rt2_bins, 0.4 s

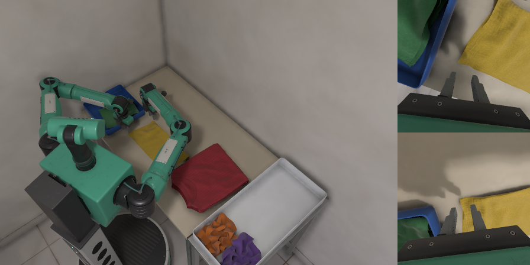R 630 161 66, 0 0 -100, -30 -95 0, 30. L 462 218 78, 0 0 -100, -2 -100 0, 34. Base. Camera -299 -758 1543, 52 33 -79, 54 -84 0

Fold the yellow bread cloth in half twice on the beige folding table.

0 123 131 124 129 129 128 175 142 128 116 127 129 83 177 128 128 128
